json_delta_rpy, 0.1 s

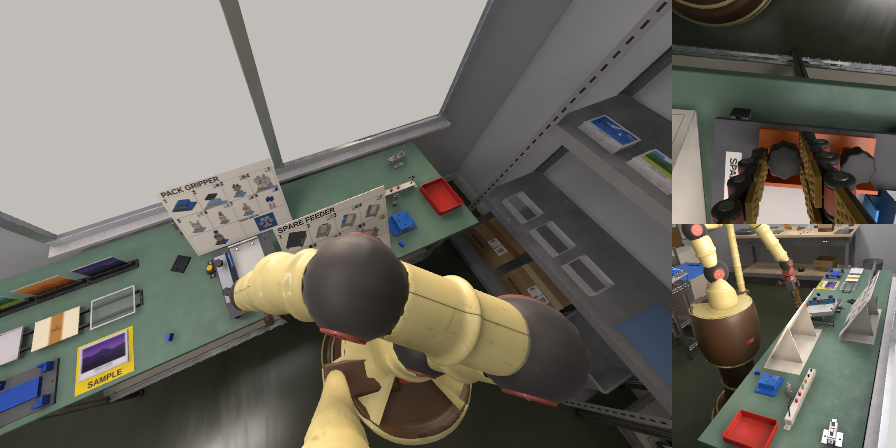R 243 398 91, 19 6 -98, -40 91 -3, 27. Base. Camera 37 187 952, 47 -7 -88, -13 -99 0

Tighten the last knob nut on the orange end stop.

{"arm": {"rotation": {"roll": 2.0, "pitch": 0.9, "yaw": -11.1}, "grip": 0.13}}
